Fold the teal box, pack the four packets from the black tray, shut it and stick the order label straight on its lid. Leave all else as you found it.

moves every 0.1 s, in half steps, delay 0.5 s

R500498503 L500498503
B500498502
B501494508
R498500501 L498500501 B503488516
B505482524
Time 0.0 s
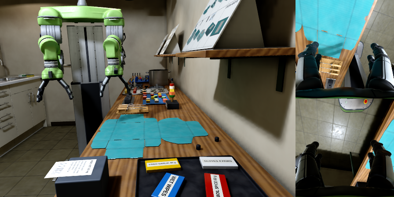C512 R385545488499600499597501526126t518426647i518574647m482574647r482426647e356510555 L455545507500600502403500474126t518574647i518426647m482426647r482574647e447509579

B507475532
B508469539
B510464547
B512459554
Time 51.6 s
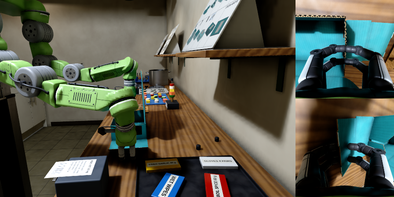C512 R479582419497585553495447585012t518485631i518513631m482513630r482487631e409515408 L473573507498600500494500600000t518507628i518497628m482494627r482505627e399517518

Rt500504497i500491495m500491495r500510495
Rt500506496i500489493m500489493r500512493
Ri500489494
Rm500489494
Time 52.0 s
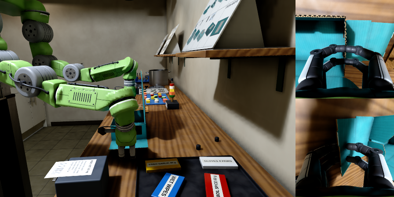C512 R479582419497585553495447585005t518489631i518510631m482510631r482490632e409515408 L473573507498600500494500600000t518507628i518497628m482494627r482505627e399517518

hold
hold
R502482509492500499500
R502462519484500500500
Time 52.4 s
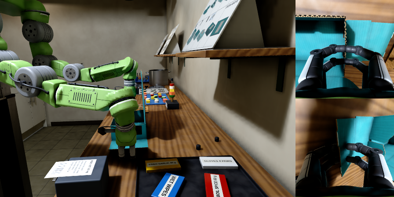C512 R479582420497585553495447585004t518489630i518509630m482510630r482490631e409515408 L473573507498600500494500600000t518507628i518497628m482494627r482505627e399517518

R500440536476500499500
R499428550472500500500t500504498
R497424564468498498500
R497428577466498499500t500502499m500492495e485484555
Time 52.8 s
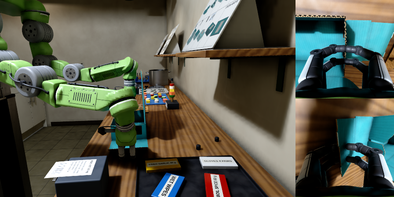C512 R479582420497585553495447585003t518490630i518509630m482509630r482491631e409515408 L473573507498600500494500600000t518507628i518497628m482494627r482505627e399517518

R497440589466498499500e492486560
R497456599466498499500
R499478608469500499500
R500496610469500499500r500510496 Lm500522487
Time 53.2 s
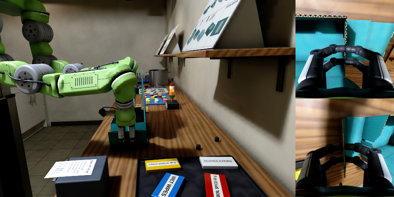C512 R479567428499594534495466594000t518492628i518507630m482507630r482492629e403513418 L473573507499600500494500600000t518507628i518497628m482494627r482505627e399517518

R500512600472498500500t500502500i500490493m500490493 Lr500479487
R499522582476498499500i500489492
R499520550
R502514522497500500500
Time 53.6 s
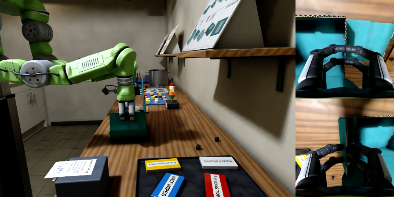C512 R477558446500600510495490599001t518491628i518508631m482508631r482491629e402510431 L473573507498600500494500600000t518507628i518497628m482494628r482505627e399517518

R502506509t500502502i500487490m500487490r500509498
hold
hold
R501510514510500503500t500501501i500493495m500493495r500505499
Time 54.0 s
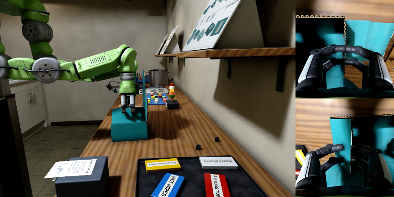C512 R477560461501600492494508600003t518491628i518510632m482511632r482491628e404509440 L473573507498600500494500600000t518507628i518497628m482494628r482505627e399517518

R500514523517500502500t500500499i500499500m500499500r500501500
R501516527520500502500t500499500i500501500m500501500r500499500
R501518530520500502500i500499499m500499499r500500501
R498526540527500502500i500499498m500499498r500499502
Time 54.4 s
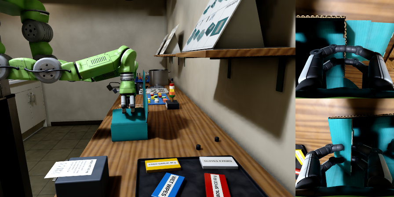C512 R477561461501600491494509599003t518491628i518510633m482511633r482491628e404509441 L473573507498600500494500600000t518507628i518497628m482494628r482505627e399517518

R498528545534500501500t500499502
R502492509541500503500t500492504i500505496m500505496r500493504
R504452461548500503500t500492506i500503494m500503494r500493506
R503444421557500504500t500484508i500509493m500508493r500484508
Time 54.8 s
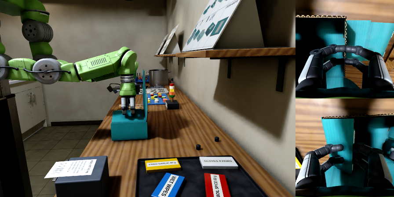C512 R477562464500600501494499600007t518490626i518513635m482514635r482490626e404509440 L473573507498600500494500600000t518507628i518497628m482494628r482505627e399517518

R504458399562498504500t500482505i500513495m500513495r500478506 L491536505
R508476379559498504500t500484503i500514500m500514500r500475503
R512492368552500504500t500502499i500500502m500500502r500498500 L489536506
R512508365537500504500t500503499i500500502m500500502r500503498e535488416 Le496508501
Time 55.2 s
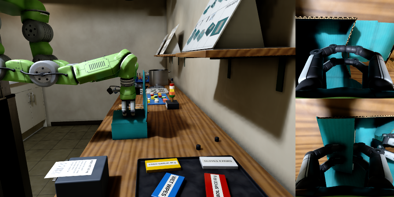C512 R477561467499597524494476597012t518488625i518516634m482517634r482489625e403511437 L473573506498600499494501600000t518507628i518497628m482494628r482505628e399517518

R509520370522500503500t500500499r500504498
R505538384t500501499i500496500m500496500r500505498
R504558402t500506499i500495500m500495500r500509499
R502588442492500499500t500511500r500511500
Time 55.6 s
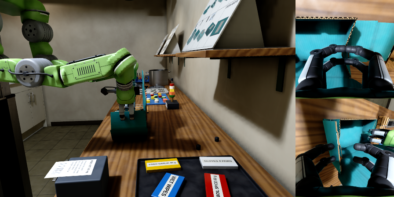C512 R477552445497580560494440579045t518468632i518529629m482529629r482465633e403509421 L473573506498600499494500600000t518507628i518497628m482494628r482505628e399517518

R502602480487502500500t500504500i500495500m500495500r500505500
R500574503489502499500t500501500i500495500m500495500r500505500
R502530506t500501500
Rr500502500
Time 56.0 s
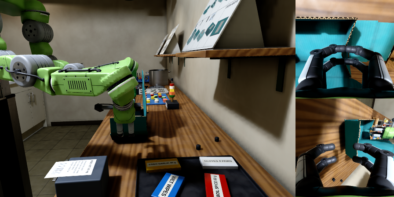C512 R479558419496569572495428569037t518472631i518525630m482525630r482472630e410506404 L473573506498600499494500600000t518507628i518497628m482494628r482505628e399517518

Rt500499500
Rt500502498i500495498m500495498r500505498
Rt500502500i500500501m500500501r500500501
Rt500503499i500498499m500497499r500503499
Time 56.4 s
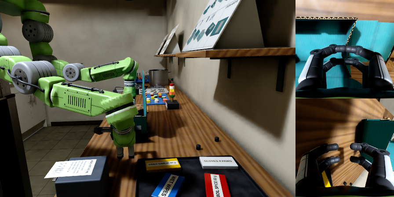C512 R479574413496572569495431572024t518479631i518519630m482519630r482481630e413511400 L473573506498600499494500600000t518507628i518497628m482494628r482505628e399517518

R501498504t500501501i500502501m500502501r500498501
hold
hold
hold
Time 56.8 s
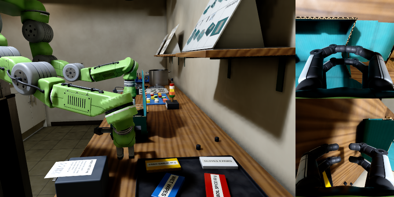C512 R479574413497573568495432573019t518481630i518516630m482516630r482484630e412512400 L473573506498600499494500600000t518507628i518497628m482494628r482505628e399517518

R500514554497498500500
R497526605496498501500
R494524630
R495508622500500500500
R495490612506500501500
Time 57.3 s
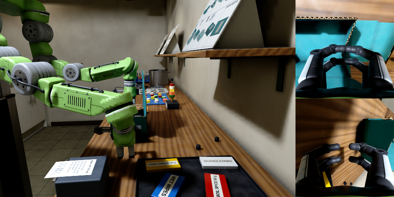C512 R479574414497573568495432573019t518482631i518517630m482517630r482483630e412512400 L473573506498600499494500600000t518507628i518497628m482494628r482505628e399517518

R496476598510500500500t500498500i500503500m500503500r500497500
R496468569508500501500t500494500i500507500m500507500r500494500
R498468542503502498500t500498500i500504500m500505500r500498500
R507470535496512485500t500494500i500509500m500510500r500494500
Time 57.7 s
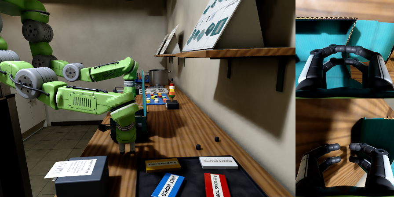C512 R478577430496575566495434575019t518482631i518517631m482518631r482482631e409517410 L473573506498600499494500600000t518507628i518497628m482494628r482504628e399517518

R517474538490526472500t500499500i500506501m500506501r500498500
R520482541488540456500t500494501i500513503m500511501r500494500
R517496538482548443500t500503500i500504504m500499501r500503500
R514508527468546434500i500501505m500496501
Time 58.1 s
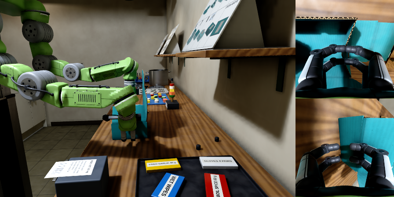C512 R477573449496572570495430572023t518480631i518519630m482519630r482480631e404520417 L473573506498600500494500600000t518507628i518497628m482494628r482505628e399517518

R513512513451540432500t500507499i500494503m500492500r500505500
R508512504442528437500t500501500i500502502r500505500
R502512503438518447500t500499500m500494500r500505500
R501510502440508463500i500503500m500495500r500505500 L489538506
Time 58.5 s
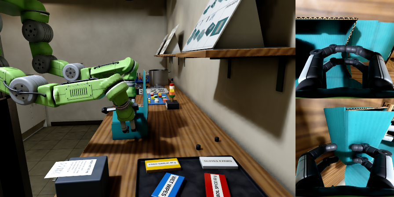C512 R481567455521574564495435576030t518475631i518521626m482528630r482475631e391526422 L473573506498600499494500600000t518507628i518497628m482494628r482505628e399517518

R502508503447504478500m500495500r500505500
R503508500465502492500m500495500r500505500
Rm500495500r500505500
Rm500495500r500505500
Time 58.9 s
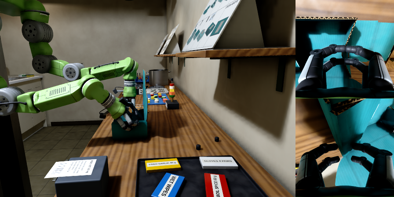C512 R483568458567568531493464593029t518478631i518524631m482523631r482480631e367535427 L473573506498600499494501600000t518507628i518497628m482494628r482505628e399517518

Ri500499500m500495500r500505500
Rm500495500r500505500
Rm500495500r500505500
Rm500495500r500504500
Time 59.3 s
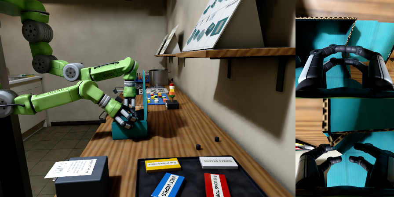C512 R483569458579561506493499600036t518476631i518528631m482517631r482486631e362537428 L473573507498600499494501600000t518507628i518497628m482494628r482505628e399517518

Rt500503500r500501500
Rt500509497i500490497m500492495r500508495
Rt500514494i500481492m500484488r500516488
Rt500515491i500475487m500480483r500521482
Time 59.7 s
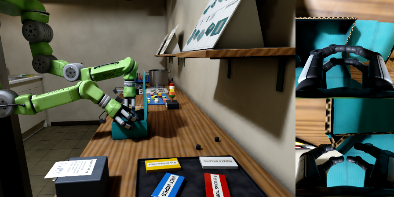C512 R483569458579562505494500600036t518476631i518529631m482511631r482492631e362537428 L473573506498600499494501600000t518507628i518497628m482494628r482505628e399517518

R504510502498500504500t500510494i500481490m500480484r500520484
R505518503497500512500t500512494i500486495m500477484r500523484
R505520503497500512500t500511496i500489498m500477485
R504520505t500512495
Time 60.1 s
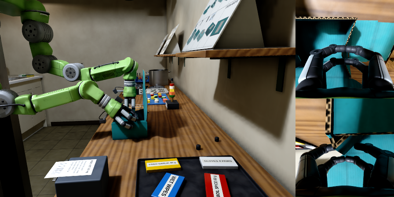C512 R483569458579562505494500600032t518480630i518528631m482507631r482494631e362537428 L473573506498600499494501600000t518507628i518497628m482494628r482505628e399517518

Ri500488497m500476483r500524483
R504520505500500503500 L490538503
hold
hold
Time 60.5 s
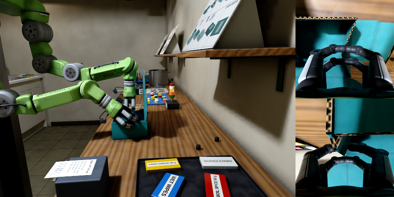C512 R484570458577564504494501600011t518488627i518515624m482506629r482496629e364537429 L473573506498600499494501600000t518507628i518497628m482494628r482505628e399517518

hold
R505528503498500507500
R505534503497500512500t500512493i500489497
R505542503497500515500t500511494i500486494
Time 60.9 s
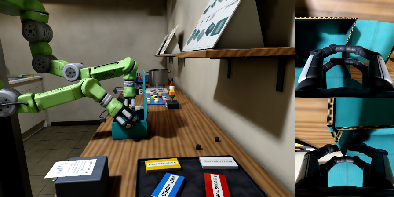C512 R484570457575566504494501600010t518488627i518515626m482506631r482496631e365536429 L473573506498600499494501600000t518507628i518497628m482494628r482505628e400517518

R507550502498500517500 L491540507
R506550501498500514500 L491542507
R504550502
hold
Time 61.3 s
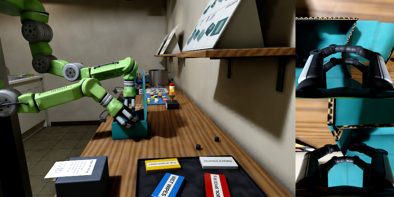C512 R484570457574567504494501600010t518488627i518515626m482506631r482496630e366536429 L473573506498600499494501600000t518507628i518497628m482494628r482505628e400517518

L489544506
R504552502
R504560502497500512500
R505566503497500515500
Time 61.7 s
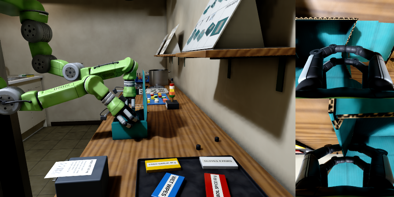C512 R484570457570572504494500600010t518488628i518514626m482506629r482496629e369535430 L473573506498600499494501600000t518507628i518497628m482494628r482505628e400517518

R504568502
L491544507
hold
hold
R501548502500500503500
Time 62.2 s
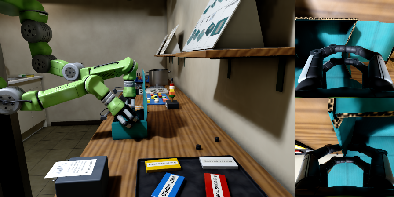C512 R484570457569572504494501600010t518488628i518514626m482506629r482496629e369535430 L473573506498600499494501600000t518507628i518496628m482494628r482505628e400517518

R501530502499500493500
R498512501499500486500
R497498502500500484500
R500496503501500489500t501513493i500485492m500474482r500525482
R501496504 L490540510
